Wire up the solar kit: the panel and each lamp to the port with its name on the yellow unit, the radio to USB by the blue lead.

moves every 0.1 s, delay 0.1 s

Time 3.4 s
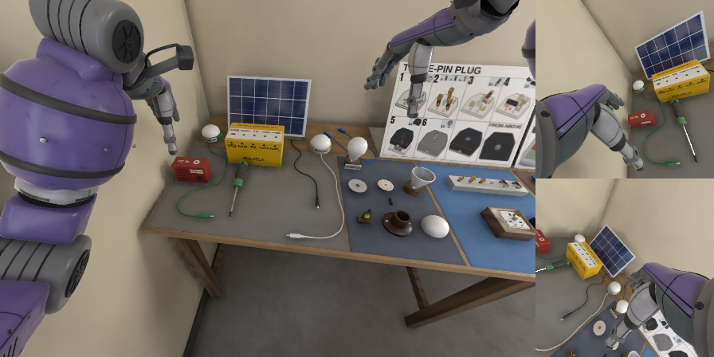C546 R563542346500600500471500596096t515488623i521606624m504606625r487607622e616538284 L457558341500600500529500404096t515512623i521394624m504394625r487393622e434563274

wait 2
R498499500500501502500
R495499500500502504500
R492498499499502507500e502497498
R489496499499503510500e504494496
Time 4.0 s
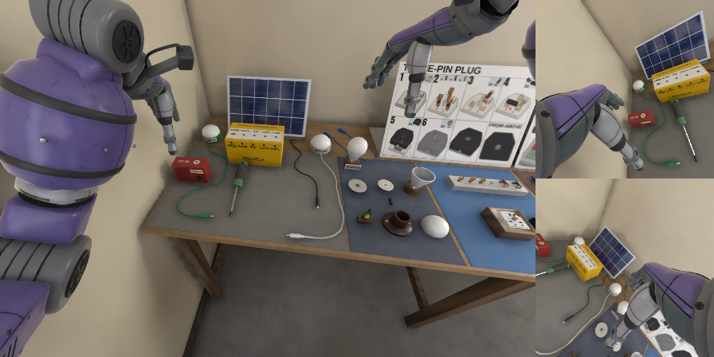C546 R561542346496600500473499596096t515488623i521606624m504606625r487607622e616538284 L457558341500600500529500404096t515512623i521394624m504394625r487393622e434563274

R487494498498505513500e504494495
R484493498497506516500e504494495
R481492497496507519500e505493494
R478490496494509522500e506493493
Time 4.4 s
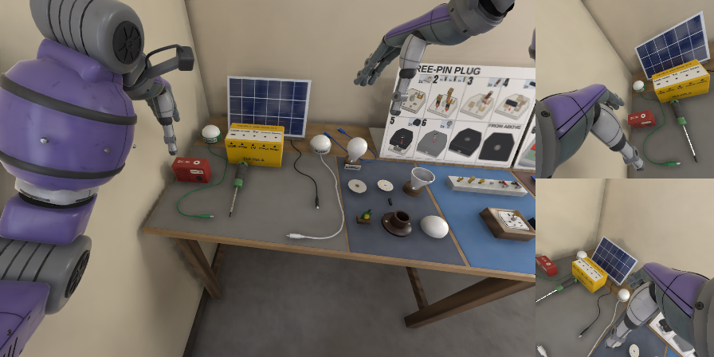C546 R553539345473596497482498598096t515488623i521606624m504606625r487607622e618536282 L457558341500600500529500404096t515512623i521394624m504394625r487393622e434563274

R477486495492510525500e507492491
R476483494489511528500e507491491
R476482494486512531500e508492489
R476480494483513533500e506492491
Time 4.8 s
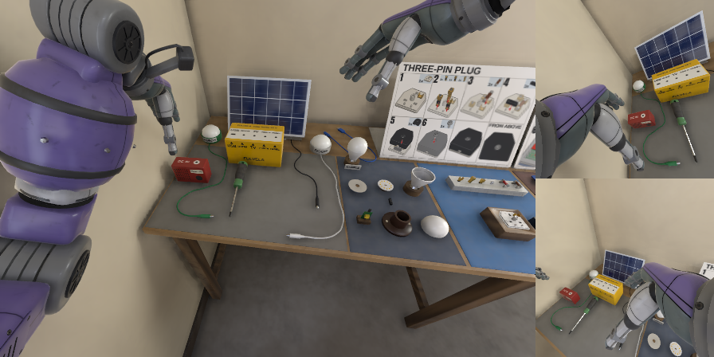C546 R542531342437577490496509599096t515488623i521606624m504606625r487607622e620532278 L457558341500600500529500404096t515512623i521394624m504394625r487393622e434563274

R476478493479514535500e507492489
R478478494475514537500e506493490
R479479496470515539500e506494490
R481481499464515540500e505496492
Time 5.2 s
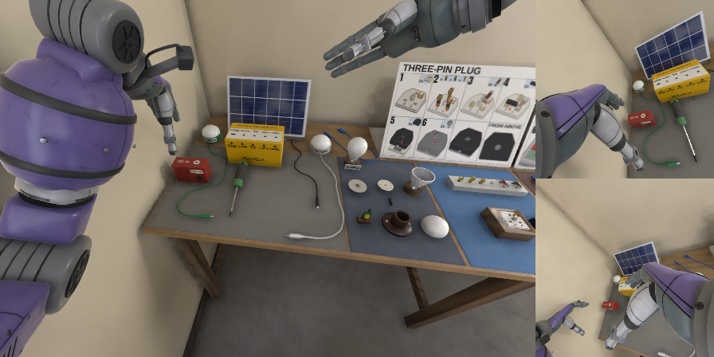C546 R531520340406530487502545589096t515488623i521606624m504606625r487607622e623529274 L457558341500600500529500404096t515512623i521394624m504394625r487393622e434563274

R484484502459515540500e503496495
R487490505454514540500
R489497509449514541500
R491506513444514540500
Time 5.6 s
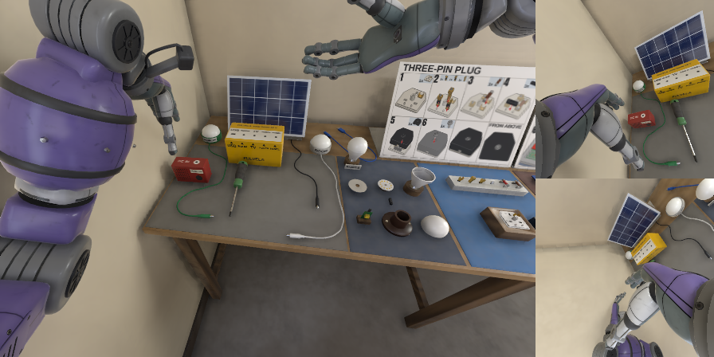C546 R525513342405470509478586546096t515488623i521606624m504606625r487607622e623529273 L457558341500600500529500404096t515512623i521394624m504394625r487393622e434563274

R493516516440513539500e499502503
R495524519437513539500
R498530520436514538500
R501538521434515538500
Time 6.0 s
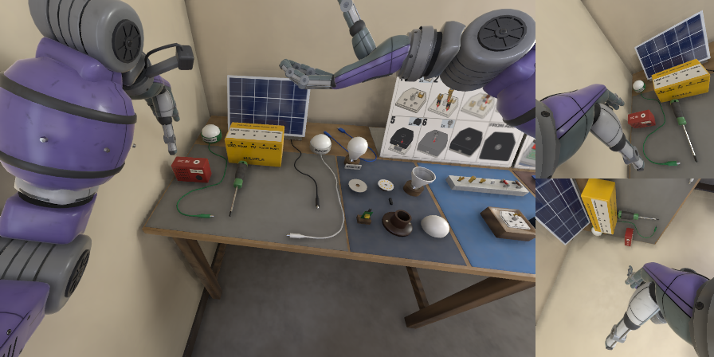C546 R524522352436457563432570478096t515488623i521606624m504606625r487607622e623531274 L457558341500600500529500404096t515512623i521394624m504394625r487393622e434563274

R506541522434518540500
R513541523436522541500
R522540525437527542500
R532534526443532541500
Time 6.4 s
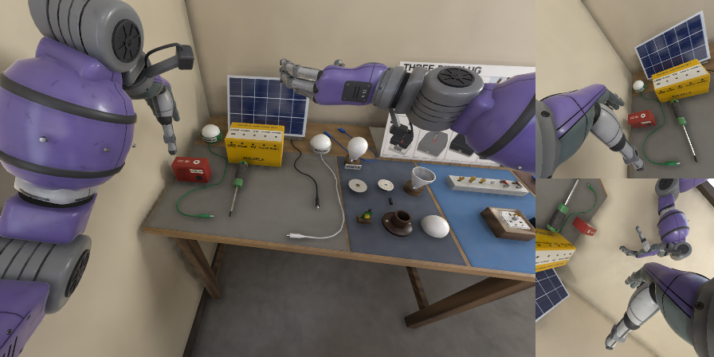C546 R529538362470501595405499470096t515488623i521606624m504606625r487607622e622533275 L457558341500600500529500404096t515512623i521394624m504394625r487393622e434563274

R541530525448536540500
R545525519457537535500e503493497
R547518513464537530500
R546513506469536526500
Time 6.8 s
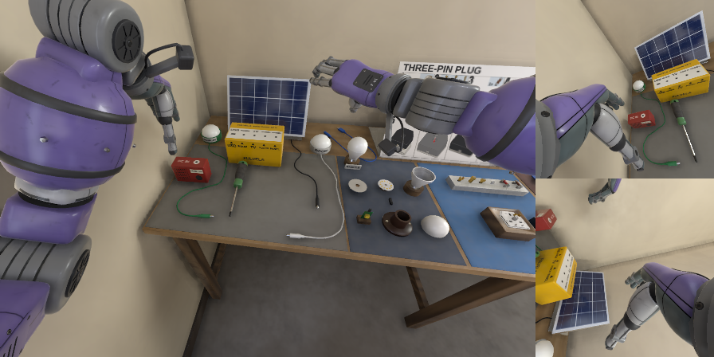C546 R549554371502565576428448546096t515488623i521606624m504606625r487607622e623531274 L457558341500600500529500404096t515512623i521394624m504394625r487393622e434563274

R543514499472534524500
R539513493475532521500
R535512488477529518500
R530511483478527515500
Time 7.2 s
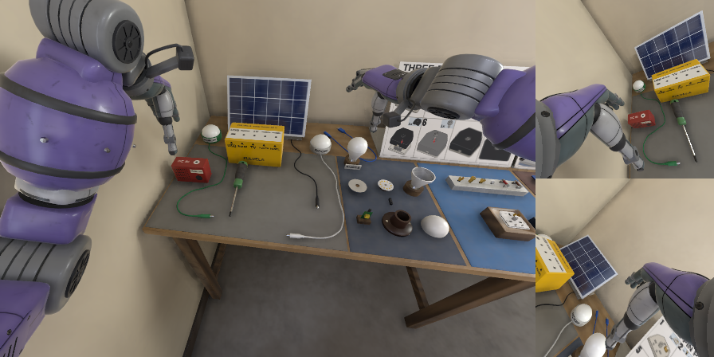C546 R566561367505590543477459588096t515488623i521606624m504606625r487607622e624529272 L457558341500600500529500404096t515512623i521394624m504394625r487393622e434563274

R524510481480524513500
R519509481482522511500
R516507481485519509500
R513506482486516508500
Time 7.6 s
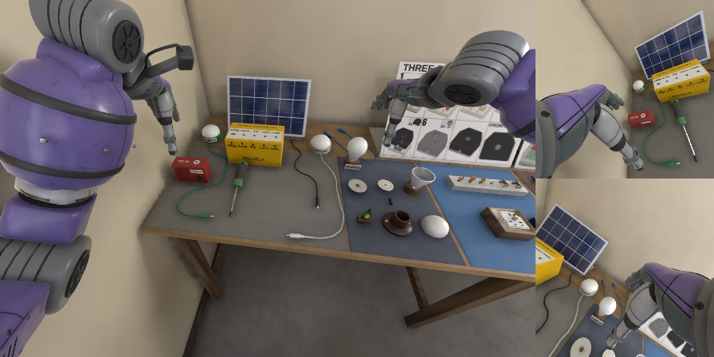C546 R575566358498599517513483598096t515488623i521606624m504606625r487607622e625528271 L457558341500600500529500404096t515512623i521394624m504394625r487393622e434563274

R509504484489512506500
R507503487491510504500
R505502490493507503500
R503501494495504502500
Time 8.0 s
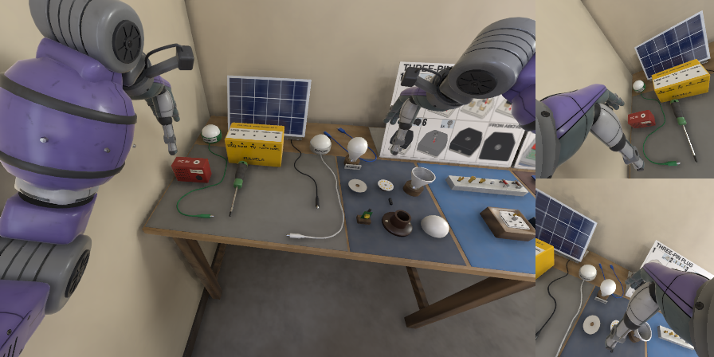C546 R577567352492600504528498596096t515488623i521606624m504606625r487607622e625527270 L457558341500600500529500404096t515512623i521394624m504394625r487393622e434563274

R501501497
R500501499500501500500
hold
hold
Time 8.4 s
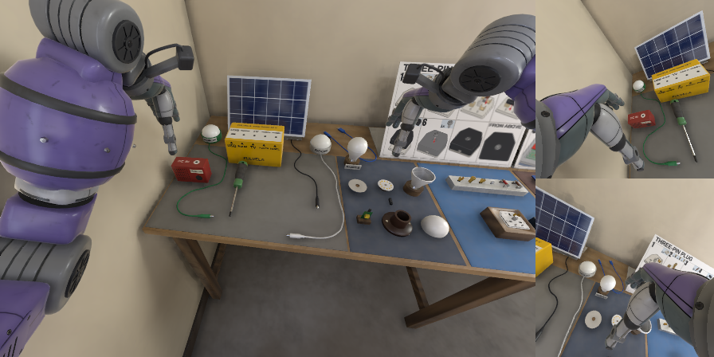C546 R578567351491600503530500595096t515488623i521606624m504606625r487607622e625527270 L457558341500600500529500404096t515512623i521394624m504394625r487393622e434563274

hold
B501498502
B503494507
B507487514
B511480521
B514475527
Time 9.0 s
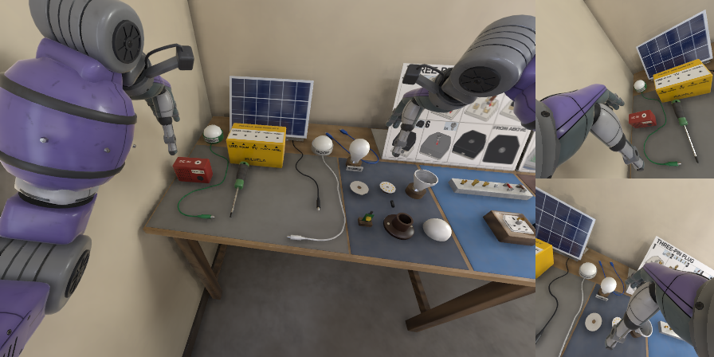C546 R578567351492600503530500595096t515488623i521606624m504606625r487607622e626527272 L457558341500600500529500404096t515512623i521394624m504394625r487393622e435563275

B517471531
B518468534
B520465537
B521464539
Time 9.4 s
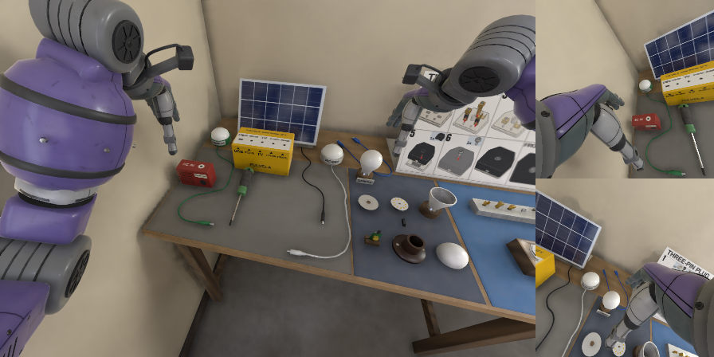C546 R578567351492600503530500595096t515488623i521606624m504606625r487607622e626527273 L457558341500600500529500404096t515512623i521394624m504394625r487393622e435563274

B520466538
B519467537
B517470532
B515474528
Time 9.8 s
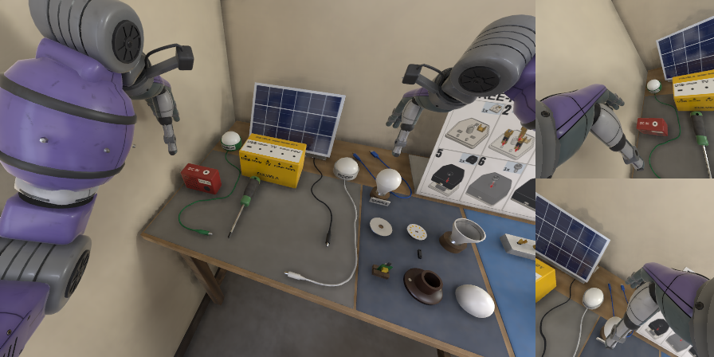C546 R578568351492600503530500595096t515488623i521606624m504606625r487607622e625527272 L457558341500600500529500404096t515512623i521394624m504394625r487393622e434563274

B512479523
B508485517
B505491510
hold
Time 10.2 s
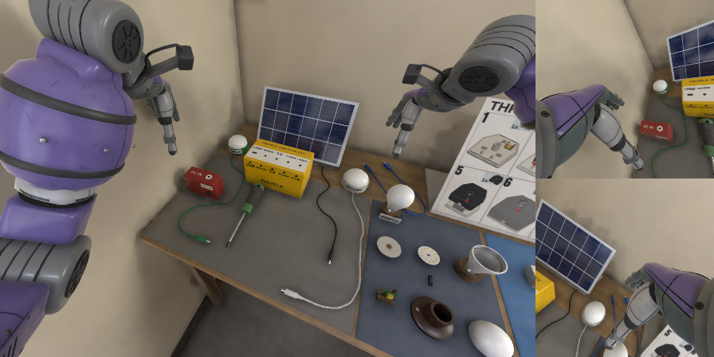C546 R578568351492600503530500595096t515488623i521606624m504606625r487607622e625527270 L457558341500600500529500404096t515512623i521394624m504394625r487393622e434563273

hold
hold
hold
hold
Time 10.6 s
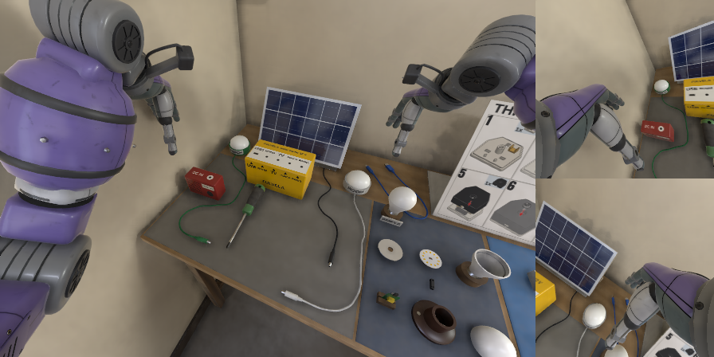C546 R578567351492600503530500595096t515488623i521606624m504606625r487607622e625527270 L457558341500600500529500404096t515512623i521394624m504394625r487393622e434563274

hold
R500495500e500497500 L500495500e503497500
R500486500501500500500e500491499 L500486500501500500500e507490499
R500477500e500485499 L500476500e510481498
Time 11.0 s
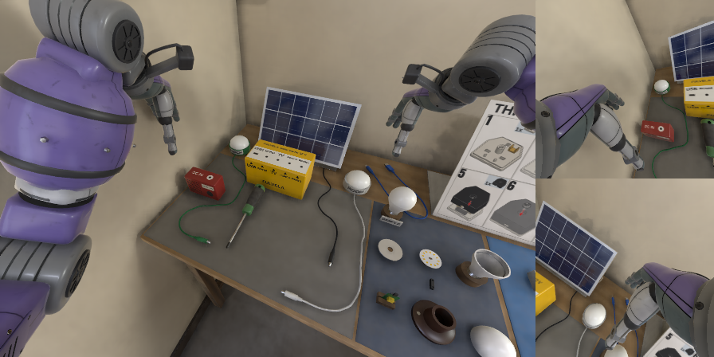C546 R578567351492600503530500595096t515488623i521606624m504606625r487607622e625527270 L457558341500600500529500404096t515512623i521394624m504394625r487393622e435562274

R500471500e499481499 L500470499e510475498
R499471500e499483500 L500471499e510474498
R499473500e498485500 L500474500e509476496
R500479500500500500500e498486499 L501478500e508477494
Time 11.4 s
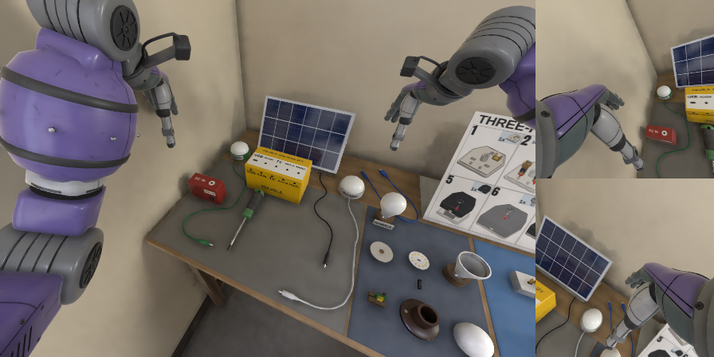C546 R577565355491600504530499595096t515488623i521606624m504606625r487607622e623530273 L456555344500600501529501404096t515512623i521394624m504394625r487393622e438561277

R500482500e498487499 L500482500e508479492
R500490500499500500500e497490499 L500491500e509483489
R500499500e497499500 L500501501499500500500e508493491
R500503500 L500504501
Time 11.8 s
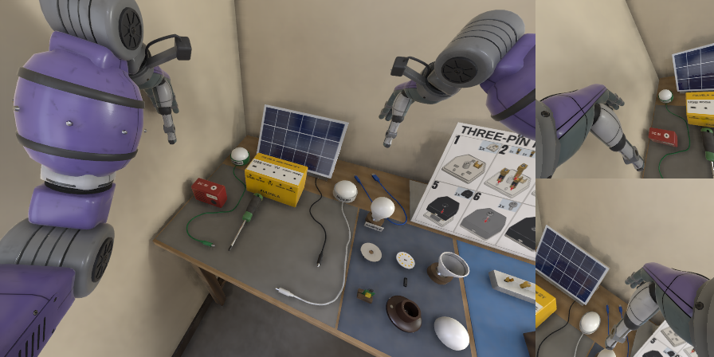C546 R575569360491600503530500595096t515488623i521606624m504606625r487607622e621536278 L455559349500600501529501404096t515512623i521394624m504394625r487393622e440565278

R500504500
L500497500
hold
hold
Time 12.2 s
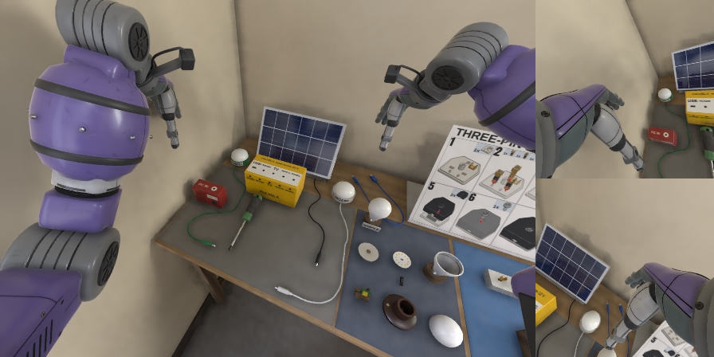C546 R575570360491600503530500595096t515488623i521606624m504606625r487607622e621537278 L454561350500600500529500404096t515512623i521394624m504394625r487393622e441566278

Li499500500m500507500r500502500
Li497500500m500533494r500520501
Li495500500m501556473r501552487
Li495500500m502551457r502563458
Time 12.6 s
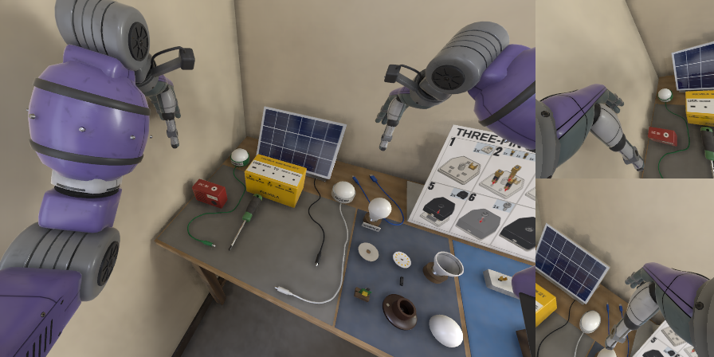C546 R575570360491600503530500595096t515488623i521606624m504606625r487607622e621537278 L454561350500600500529500404086t515512623i518395624m504428618r488417622e441566278

Lm502528460r502543447
Lm501508478r502515460
Lm501503491r501502485
Lm500501495r500500495
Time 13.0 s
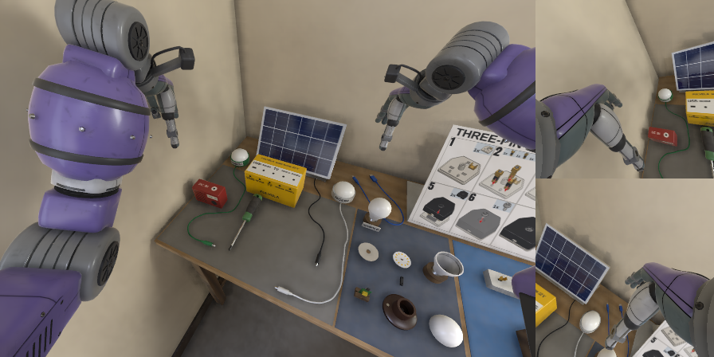C546 R575570360491600503530500595096t515488623i521606624m504606625r487607622e621537278 L454561350500600500529500404072t515512623i515395624m506456578r490460569e441566278

Lm500500496r500499497
Rm500499500
Ri498500500m500488501r500493501
Ri496500500m500457488r500467498
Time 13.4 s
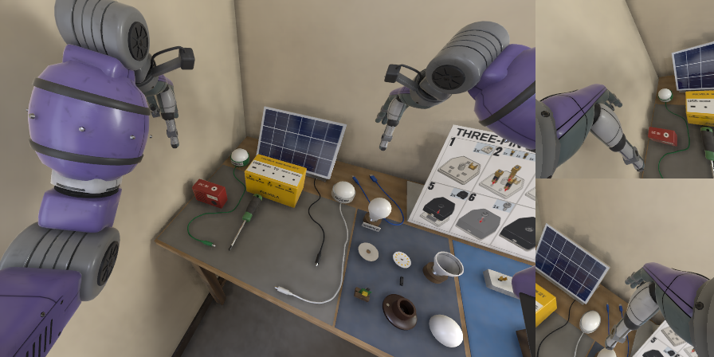C546 R575570360491600503530500595096t515488623i521606624m504603626r488605622e621537278 L454561350500600500529500404072t515512623i515395624m506456575r490459566e441566278

Ri495500500m501442464r502439474
Rm502456455r502445453
Ri498500500m502480465r505470450
Rm501495485r502492472
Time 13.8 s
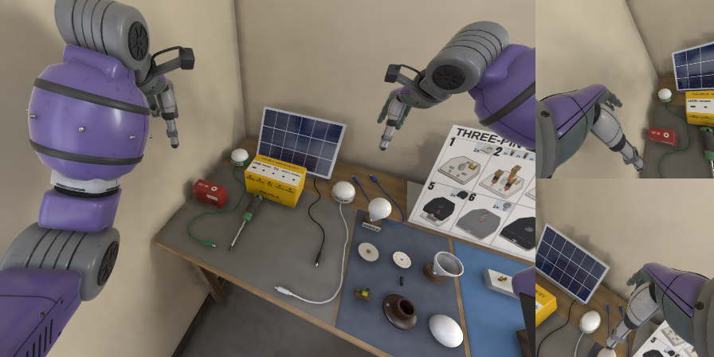C546 R575570360491600503530500595072t515488623i516604624m506546582r490541579e621537278 L454561350500600500529500404072t515512623i515395624m506456575r490459566e441566278

Rm500498493
Rm500499495r500500495
hold
hold
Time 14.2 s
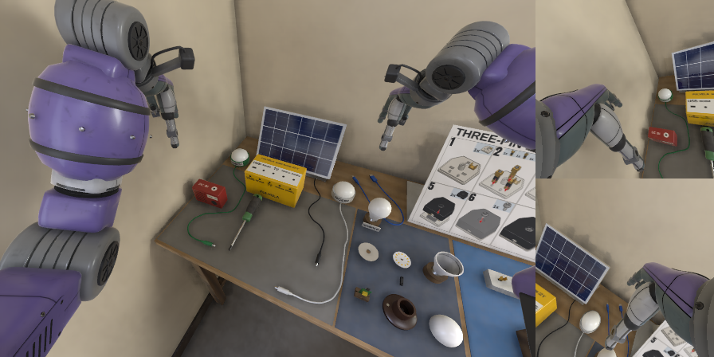C546 R575570360491600503530500595072t515488623i516606624m506543575r490540567e621537278 L454561350500600500529500404072t515512623i515395624m506456575r490459566e441566278

hold
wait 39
R508509506500505500500t500502501i500498501
R517520512500511501500t500507502i500493502
R525533519500518502500t500512501i500489501
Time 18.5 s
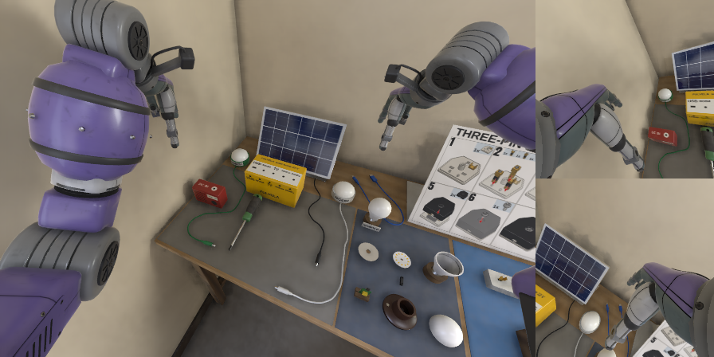C546 R577573362491600504535500594070t515489623i516604624m506543574r490540566e620539279 L454561350500600500529500404072t515512623i515395624m506456575r490459566e441566278

R531541523501524502500t500513501i500488501
R532546523502528502500t500510500i499489495
R531548522503530502500i499488488
R528550519503530501500t500501497i501488483
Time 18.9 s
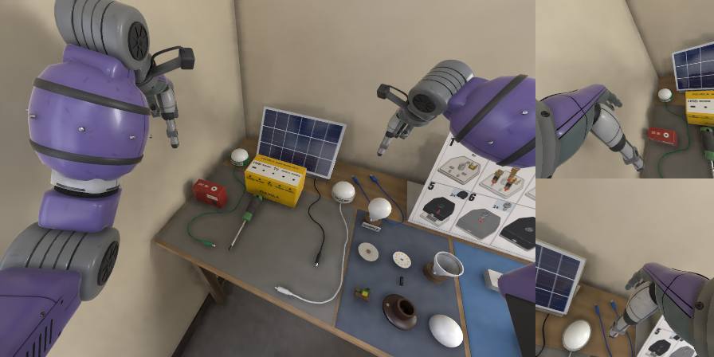C546 R590590371489599508565501576047t515504625i515588623m506543574r490540566e615548282 L454561350500600500529500404072t515512623i515395624m506456575r490459566e440566278

R526551518503530501500t500505493i501490487
R524553517503530501500t501510485i502490493
R521555516503528500500t501511484i501491498
R516552513503524500500t501510488i501495500e466523519
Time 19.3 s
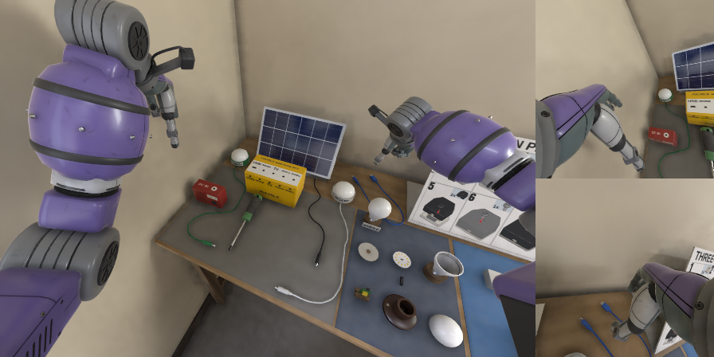C546 R601611379492598515591501542031t516512615i517573608m506543574r490540566e604561290 L454561350500600500529500404072t515512623i515395624m506456575r490459566e440566278

R511545509503519500500t500510494i500497500e469517516
R507534505502512499500t500507499i500499500e478512511
R502523502t500503499i501493498m500500499r500500499e487509505
R501511501501501499500t500498500i500499500m500501500r500499500e494505501
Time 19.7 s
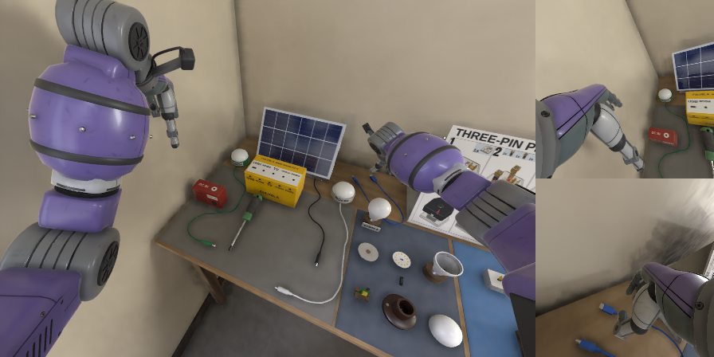C546 R605628382496598519598500520019t516523607i517569608m506543574r490540566e594566294 L454561350500600500529500404072t515512623i515395624m506456575r490459566e441566278

R500504500t501502500
Rt500505499i500497499m500500499r500500499
R500501500t501512497i502490496m500500497r500500497
Rt500501500i500501500m500500501r500501500
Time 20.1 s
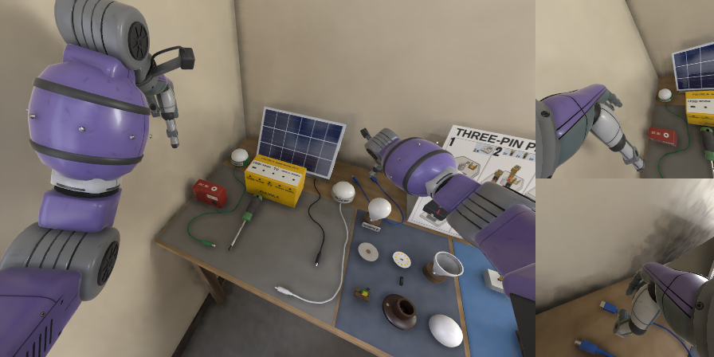C546 R605631382496598520598500520014t517525606i518566607m506544573r490540565e593567294 L454561350500600500529500404072t515512623i515395624m506456575r490459566e441566278

Ri499505502m500500502
Rm500500502r500500502
hold
hold
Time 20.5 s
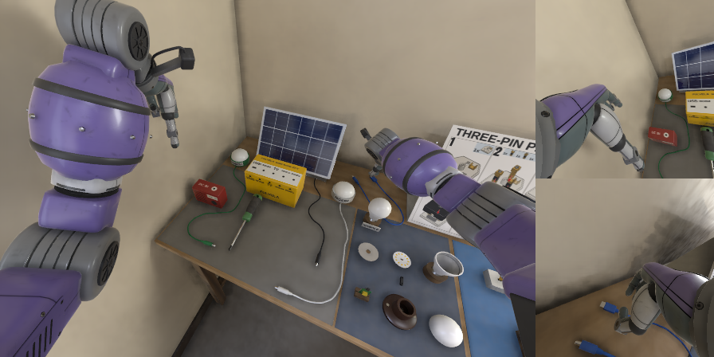C546 R605631382496598520598500520016t517525606i517568608m506544574r490540566e593567294 L454561350500600500529500404072t515512623i515395624m506456575r490459566e441566278

hold
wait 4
R500507504500499500500
R500515507500498500500
R500522507500498500500
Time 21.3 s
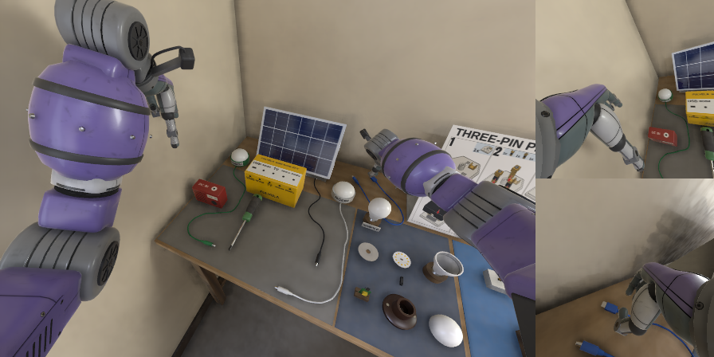C546 R605634384496598520598500522016t517525606i517568608m506544574r490540566e591567296 L454561350500600500529500404072t515512623i515395624m506456575r490459566e440566278

R500525506500498500500
R500522503
R499516501
R499508500501500500500
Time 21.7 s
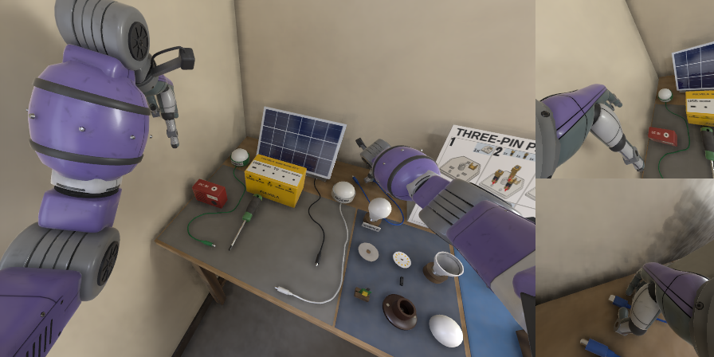C546 R605642385495598519597500523016t517525606i517568608m506544574r490540566e584569298 L454561350500600500529500404072t515512623i515395624m506456575r490459566e441566278

R500503500
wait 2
Rt500503500i500497500
Rt501505500i501495500
hold
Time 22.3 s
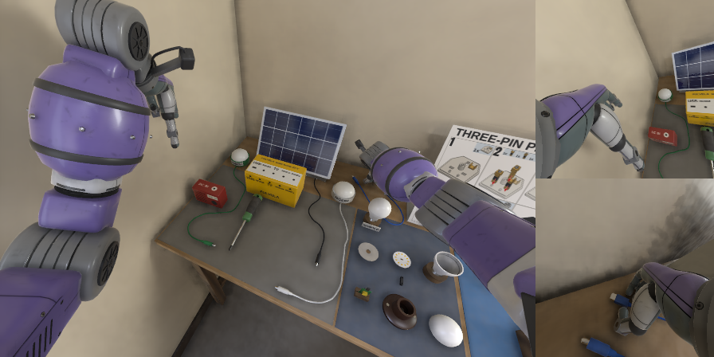C546 R605643385495598520597500523014t517526606i517567608m506544574r490540566e584570299 L454561350500600500529500404072t515512623i515395624m506456575r490459566e441566278

Ri500495500
Ri500495500
hold
Rt500502500i501495500
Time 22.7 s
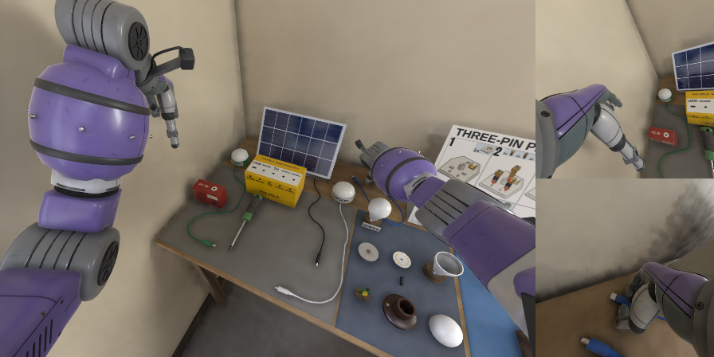C546 R605643385495598520597500523007t518530606i518561608m506544574r490540566e584570299 L454561350500600500529500404072t515512623i515395624m506456575r490459566e441566278

Rt500504500i501495500
Rt499502500i500500501
Rt500504498i501496497m500500499r500500499
Rt501509495i502491494m500500497r500500497
Rt501512494i502487492
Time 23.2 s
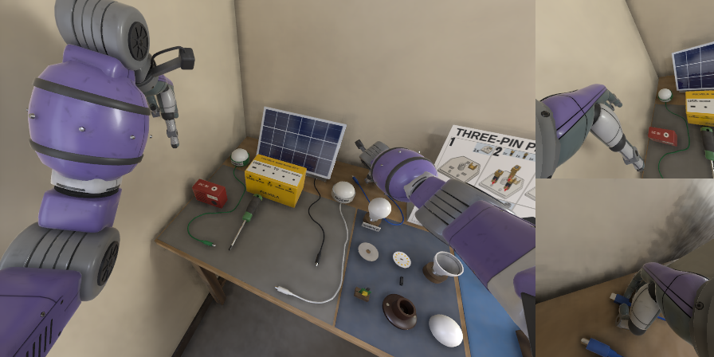C546 R605643385496598520597500523004t518532606i519559608m506544574r490540565e584570299 L454561350500600500529500404072t515512623i515395624m506456575r490459566e441566278

Rm500500497r500500497
Rt501513494i503486493m500500497r500500497
Rm500500497
Rm500500497r500500497
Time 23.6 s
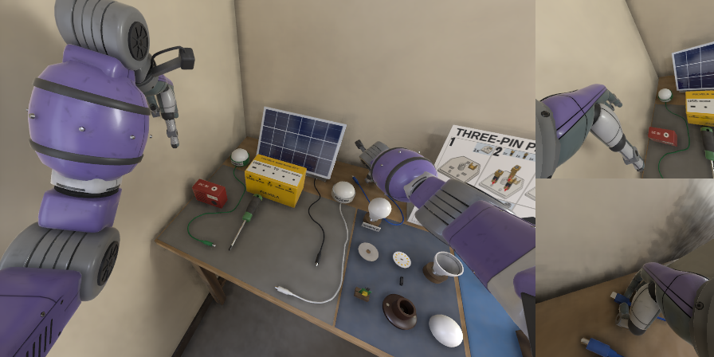C546 R605643385496598520597500523004t519533606i518559608m506544569r490540561e584570299 L454561350500600500529500404072t515512623i515395624m506456575r490459566e441566278

hold
Ri503486492m500500497r500501497
hold
Rt500513493m500500497r500501498
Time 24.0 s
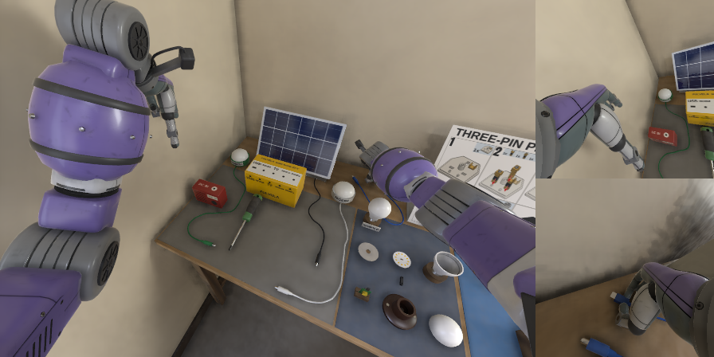C546 R605643385496598520597500523004t519533606i518559608m506544566r490541558e584570299 L454561350500600500529500404072t515512623i515395624m506456575r490459566e441566278

hold
Rm500501498r499501499
hold
hold
Rr500501499
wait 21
R500495500
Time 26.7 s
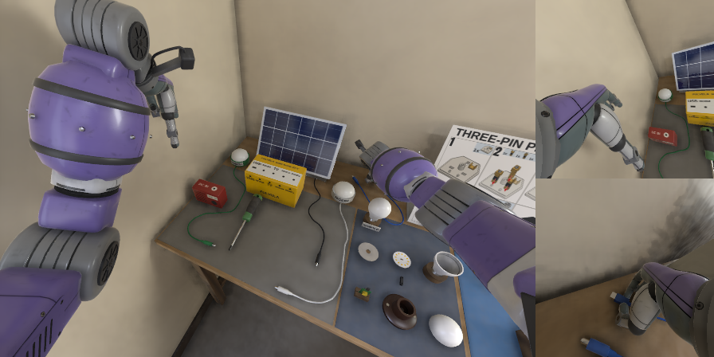C546 R605643385496598520597500523004t519533606i518559608m506545563r490543556e584570299 L454561350500600500529500404072t515512623i515395624m506456575r490459566e441566278

R499486500500498500500t500515492i503484491
R500472500499497500500t500513493i503485491
R499462499499495500500t500508495i502489494m500501499
R497450498499493500500t500507496i501491495e531482490
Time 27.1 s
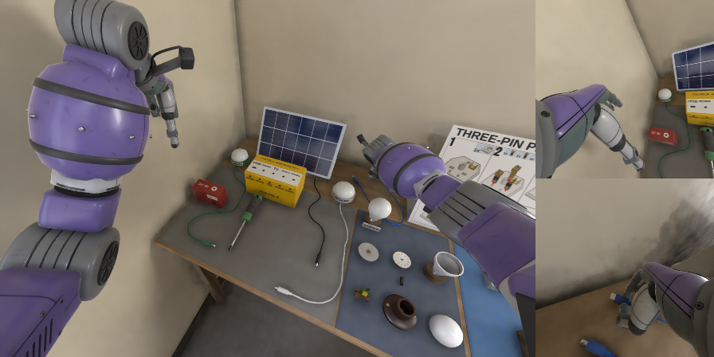C546 R605632385495598519596499527004t518533606i519559609m506545563r490543556e591567296 L454561350500600500529500404072t515512623i515395624m506456575r490459566e441565278

R494444497499491500500t500509496i501489494e531478491
R491439497498488500500t501510495i502488493e528476492
R489439497498486500500t501512493i503486491e524476493
R487437497498484500500t501514492i503485490
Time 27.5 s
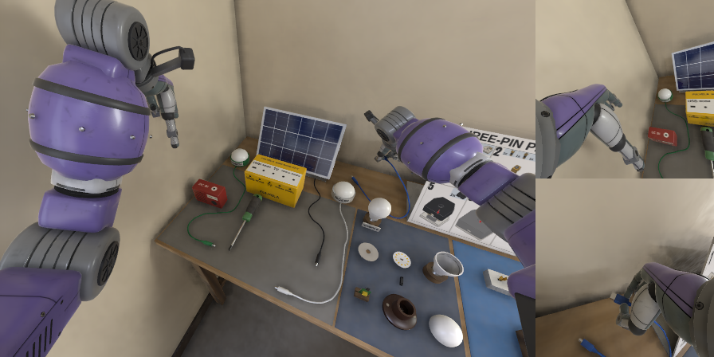C546 R602611384493598517592499540005t518533607i518559609m506546562r490543556e601560293 L454561350500600500529500404072t515512623i515395624m506456575r490459566e441565278

R485438496497483500500t501515491i502484489
R483439495497481499500t501515492
R481439495498480499500
R480441494498480499500
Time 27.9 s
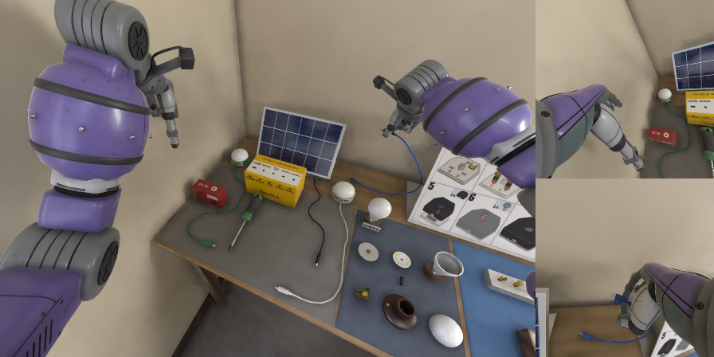C546 R594583382491599512577499564004t518533606i521559609m506546562r490543556e609549291 L454561350500600500529500404072t515512623i515395624m506456575r490459566e441566278

R479440495497479499500
R479443494497477498500e500479507
R477443494498476498500t502513493i501485491
R477444493498476498500t501511494i500487492
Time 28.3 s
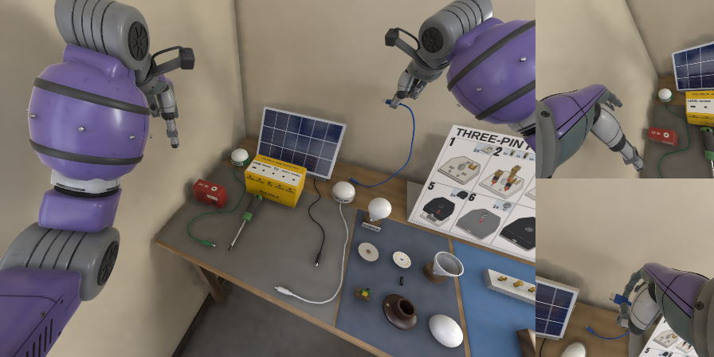C546 R585559379491599506552500585004t518533606i520559609m506546562r490543556e609541293 L454561350500600500529500404072t515512623i515395624m506456575r490459566e441566278

R474442493499475498500t501510495i501488493
R474446494499476498500t501511494i503487492
R475449494499477498500t500507496i502491495
R479457495499480498500t500506496
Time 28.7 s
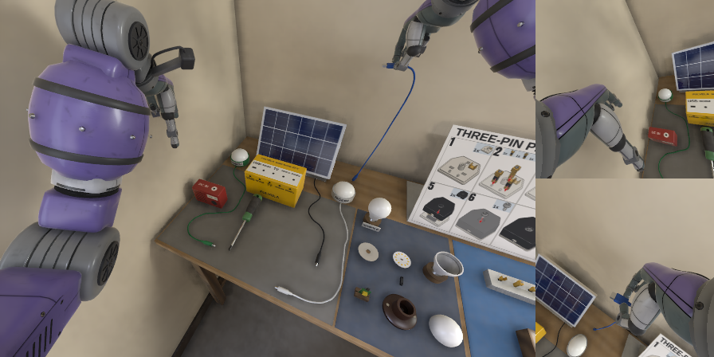C546 R575536376493600501520500598004t518533606i520559609m506546562r490543556e603534300 L454561350500600500529500404072t515512623i515395624m506456575r490459566e441566278

R482465496499483498500
R487475497499487498500t501506497
R491483498500491499500
R495492498
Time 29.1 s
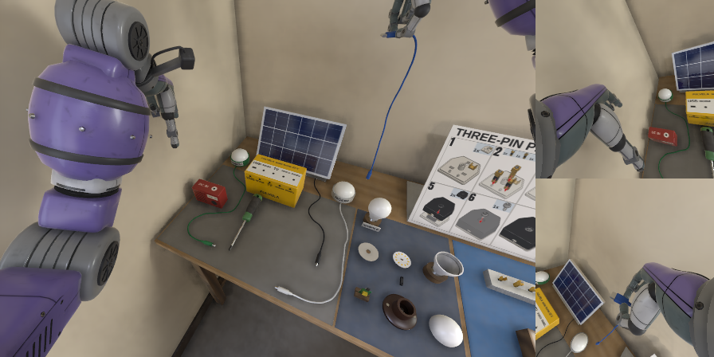C546 R569524374495600499500501600005t519533607i519559609m506546562r490543556e598528304 L454561350500600500529500404072t515512623i515395624m506456575r490459566e441566278

R499497499
hold
hold
hold
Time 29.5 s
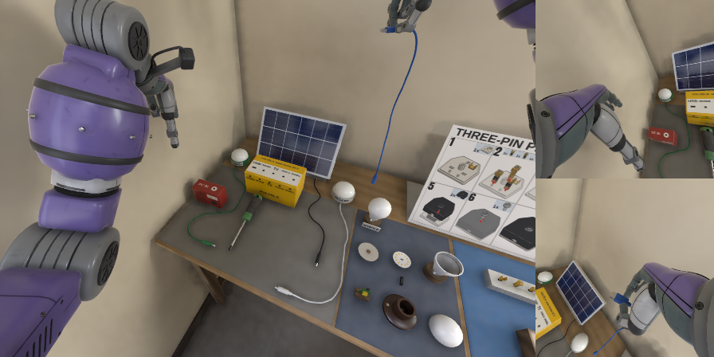C546 R569523374495600500499500600005t519533607i519559609m506546562r490543556e598527304 L454561350500600500529500404072t515512623i515395624m506456575r490459566e441566278

hold
hold
hold
hold
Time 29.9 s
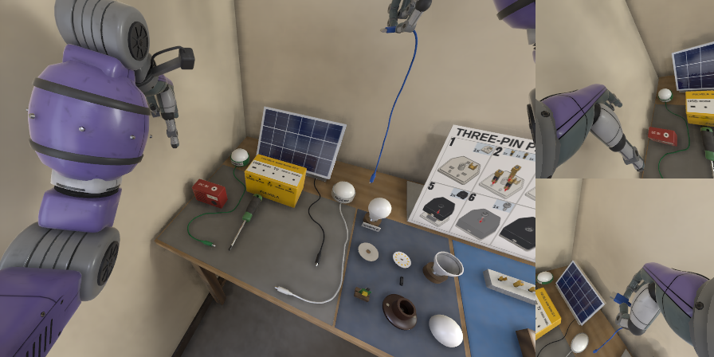C546 R569523374495600500499500600005t519533607i519559609m506546562r490543556e598527304 L454561350500600500529500404072t515512623i515395624m506456575r490459566e441566278

hold
hold
hold
hold
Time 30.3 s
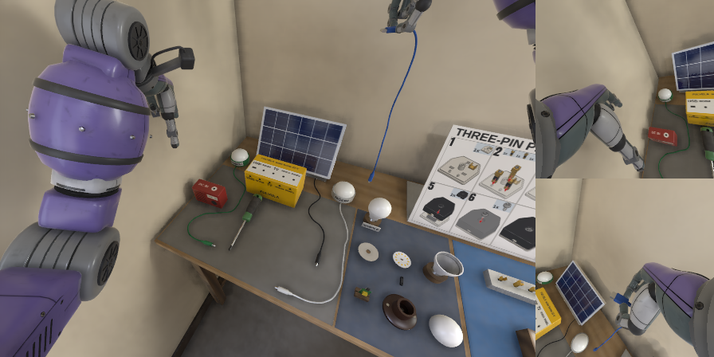C546 R569523374495600500499500600005t519533607i519559609m506546562r490543556e598527304 L454561350500600500529500404072t515512623i515395624m506456575r490459566e441566278

hold
hold
hold
hold
